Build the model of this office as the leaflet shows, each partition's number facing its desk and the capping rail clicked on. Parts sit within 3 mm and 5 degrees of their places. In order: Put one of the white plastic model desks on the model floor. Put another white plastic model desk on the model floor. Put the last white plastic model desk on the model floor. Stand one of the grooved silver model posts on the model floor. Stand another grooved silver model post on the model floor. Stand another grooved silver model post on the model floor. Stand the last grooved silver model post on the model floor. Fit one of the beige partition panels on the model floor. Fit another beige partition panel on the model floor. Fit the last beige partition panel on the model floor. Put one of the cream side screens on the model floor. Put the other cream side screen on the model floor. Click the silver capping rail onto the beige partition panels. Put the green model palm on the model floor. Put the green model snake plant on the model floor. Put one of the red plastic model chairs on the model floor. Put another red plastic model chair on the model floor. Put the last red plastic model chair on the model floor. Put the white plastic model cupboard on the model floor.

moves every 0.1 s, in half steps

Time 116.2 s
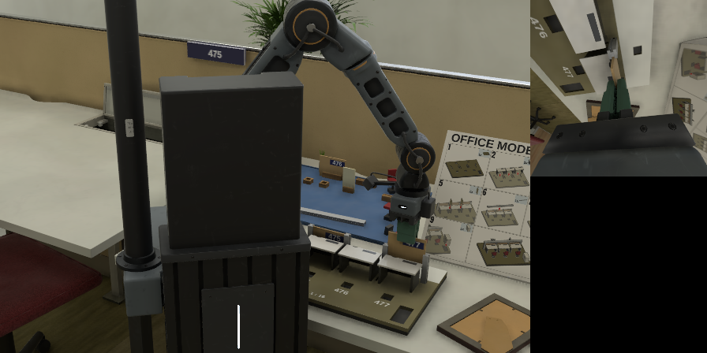C523 R574676582500600500550500587002e520561582

R498510499
R500512500
R500512500
R502510501
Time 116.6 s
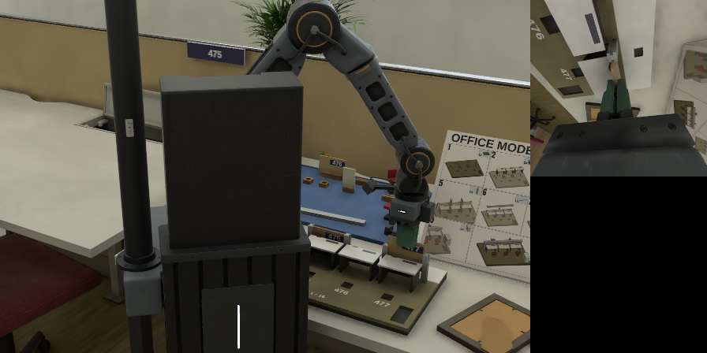C523 R574678582500600500550500586002e521562582

R500510500
R500512500
R500512500
R500510500
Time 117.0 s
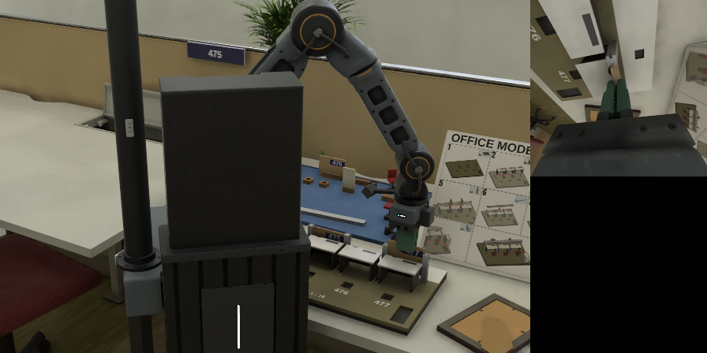C523 R574681582500600500550500587002e523563582

R500510500
R500512500
R500512500
R499512502
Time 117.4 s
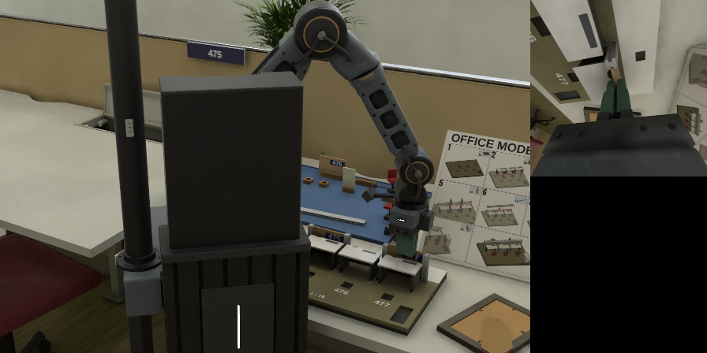C523 R574683582500600500550500586002e524564582

R502510501
R502508501
hold
hold
R500500500
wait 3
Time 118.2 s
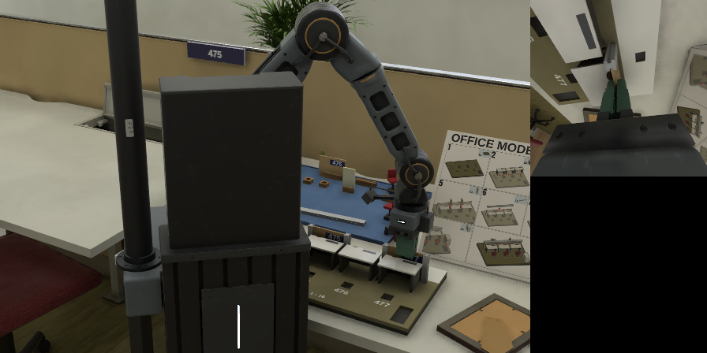C523 R574684582500600500550500587002e525565582

R500500500500500500514
R500500500500500500513
hold
hold
hold
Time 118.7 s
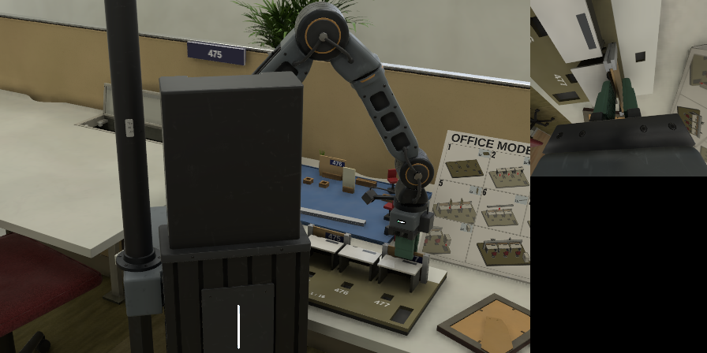C523 R574684582500600500550500587015e525565582

hold
R500496500
R500482500
R499468504
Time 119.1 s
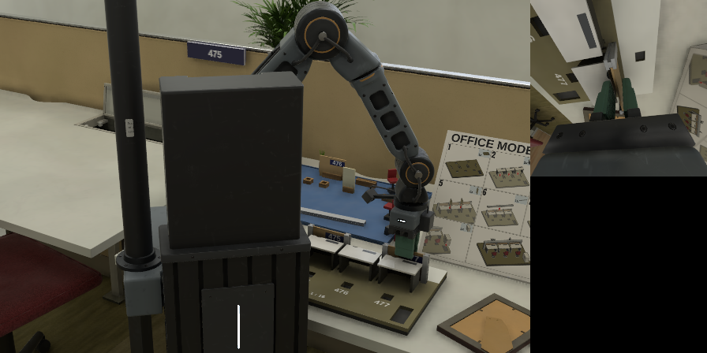C523 R574683582500600500550500587015e524564582

R495456515
R491454533
R488458561
R482468585
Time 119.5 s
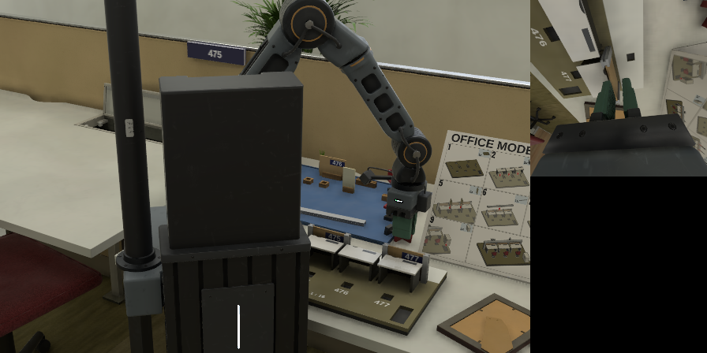C523 R573674589500600500550500586015e517559585

R477476606
R475482618
R476490623
R478496623
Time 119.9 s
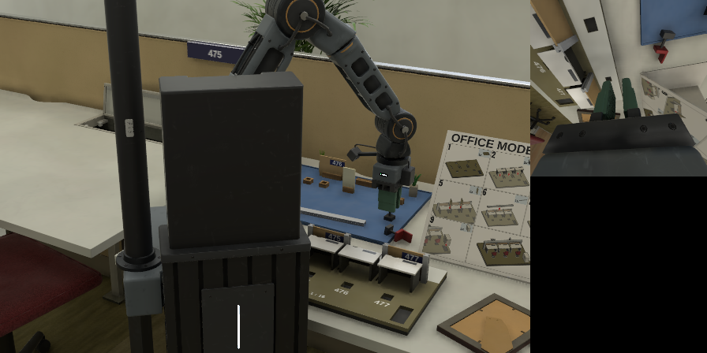C523 R568670613500600499550501587015e513557595

R478496623
R477494625
R478496628
R480496628
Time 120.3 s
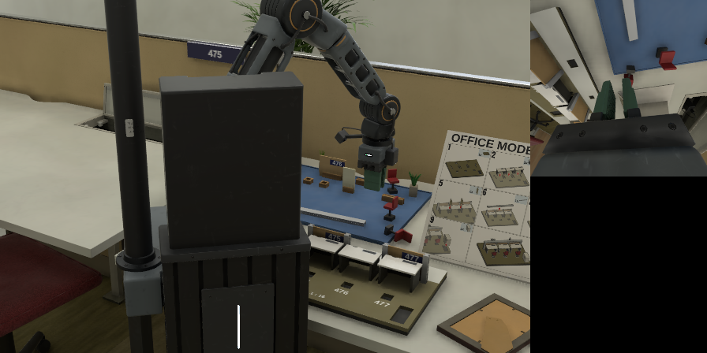C523 R563668639500600499550501586015e511560606

R481496626
R478496628
R476500629
R473504630
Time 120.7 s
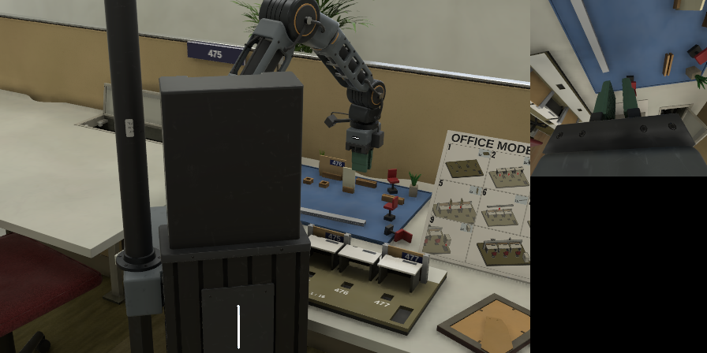C523 R558668665500600499550501587015e511565618

R473504626
R473504624
R472508623
R471512625
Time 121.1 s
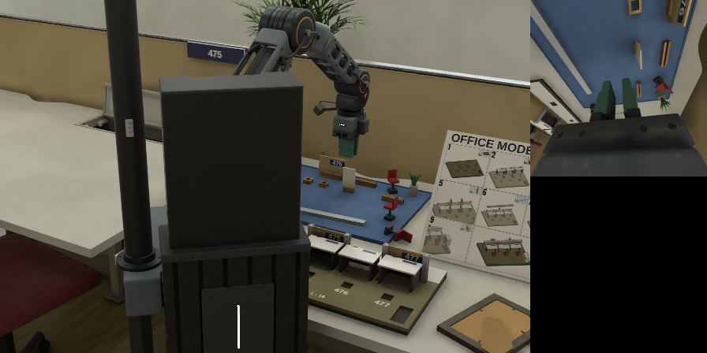C523 R552668691500600499550501586015e510575632

R474514622
R481518614
R483524602
R487530584
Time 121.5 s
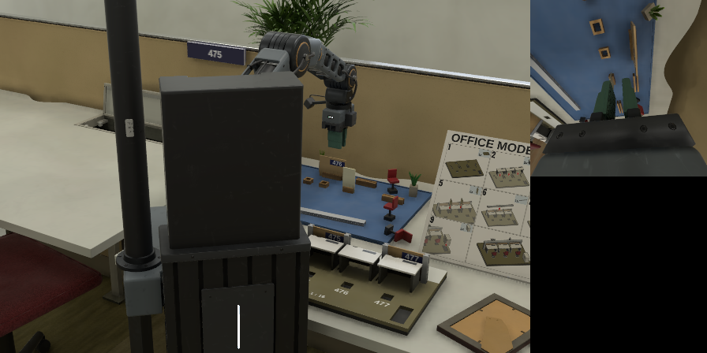C523 R547672715500600499550501587015e509593645

R490536562
R496540539
R501536517
R503528505
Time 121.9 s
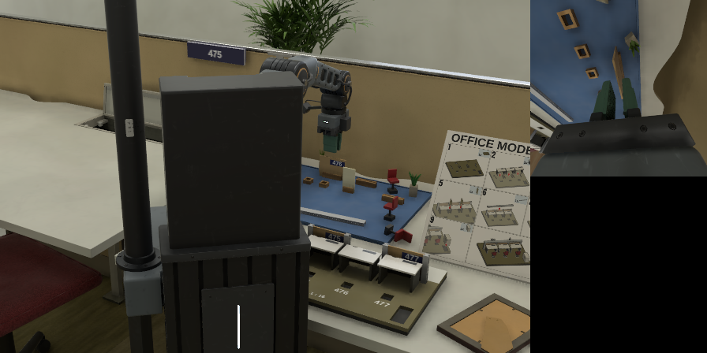C523 R546679724500600499550501587015e509607651

hold
R500504500
hold
hold
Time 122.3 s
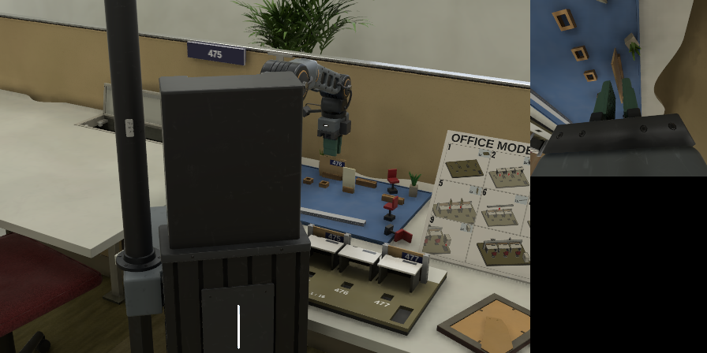C523 R546681724500600500550500587015e510608651

R502506494
R503512491
R504520493
R502524501
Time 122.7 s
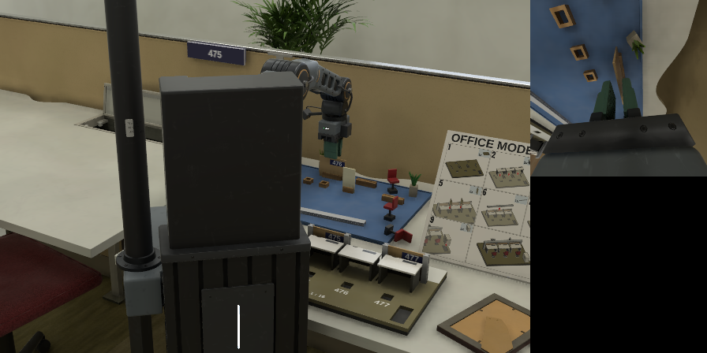C523 R547683723500600500550500587015e510608650

R500522500
R500514500
hold
hold
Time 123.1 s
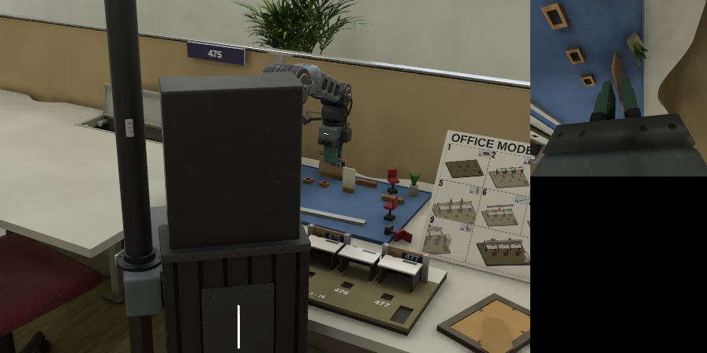C523 R547687723500600500550500587015e510610651

hold
R500500500500500500485
hold
hold
hold
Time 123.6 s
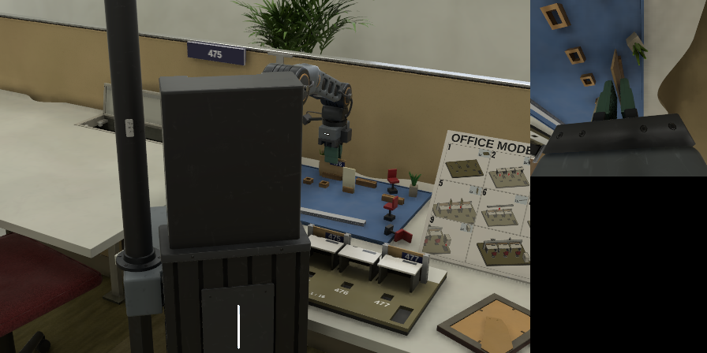C523 R547687723500600500550500587006e510610651

hold
hold
hold
R499496497
R499490497
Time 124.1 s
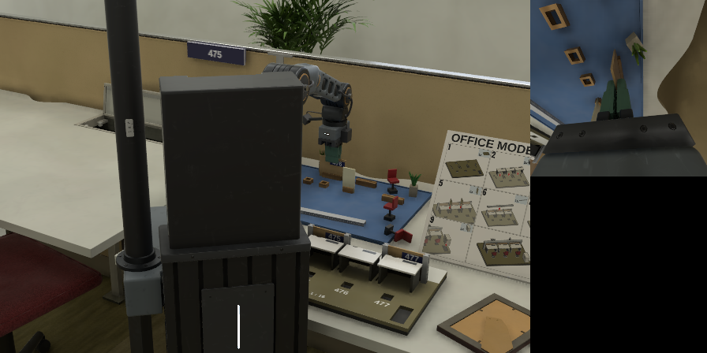C523 R547687723500600500550500586002e510610651

R501486498
R500484500
R501482498
R501480498
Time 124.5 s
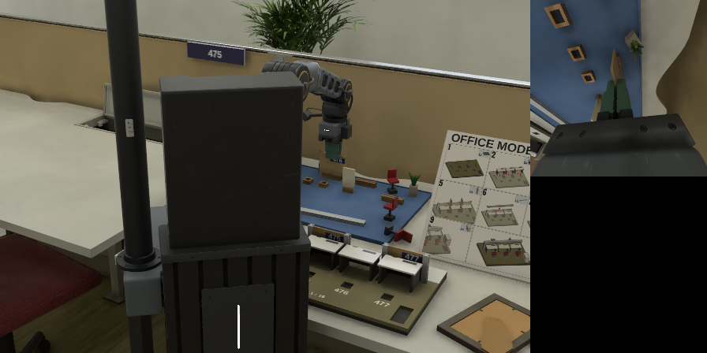C523 R547683723500600500550500587002e510608650

R501486498
hold
hold
hold
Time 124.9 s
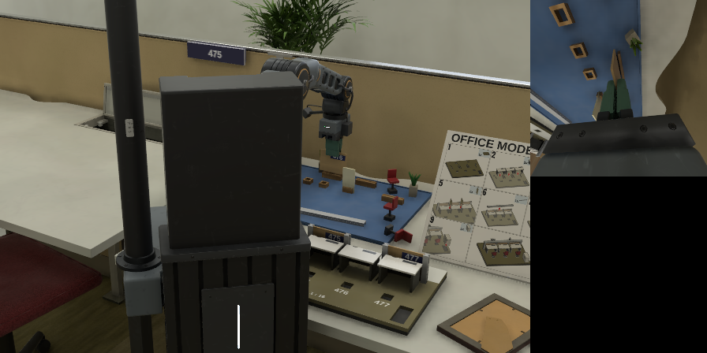C523 R547682723500600500550500587002e510607650

R500484500
R501466498
R501446492
R499438483
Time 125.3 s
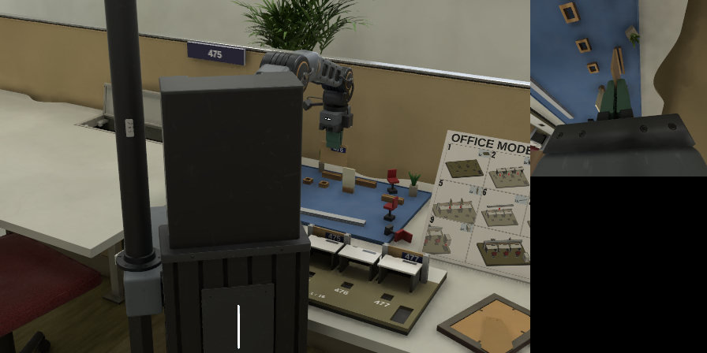C523 R547674722500600500550500587002e510603649

R502430469
R502430456
R503436440
R504444425
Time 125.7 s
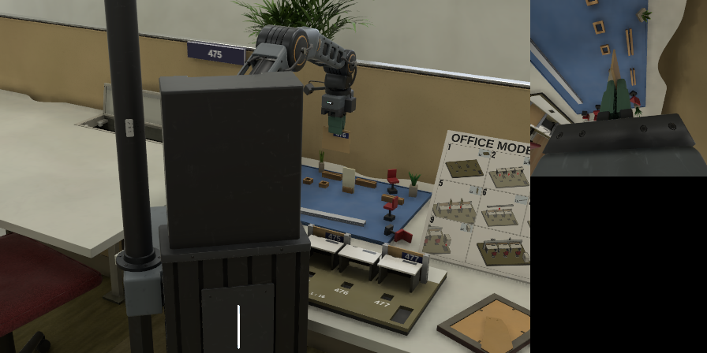C523 R548660711500600500550500587002e508586642

R506456407
R506468394
R506482386
R506488382
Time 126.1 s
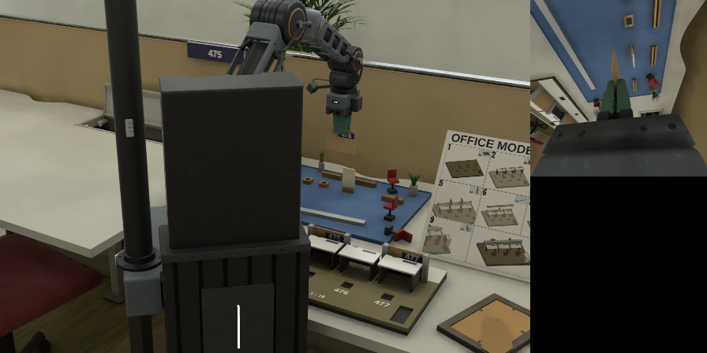C523 R549654689500600500550500587002e506569628

R505494377
R504496375
R505498371
R508498370
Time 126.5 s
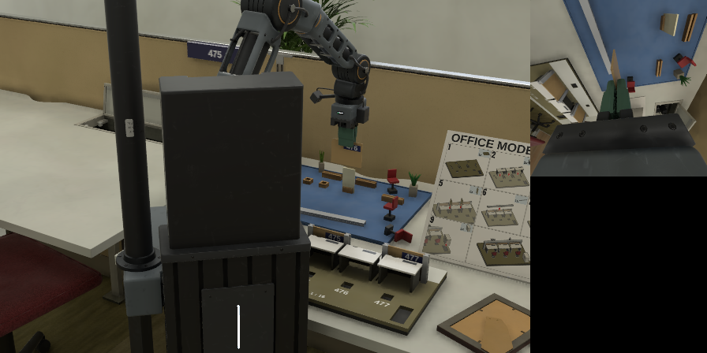C523 R550653663500600500550500587002e502558612

R509498372
R508498376
R508500374
R509502372
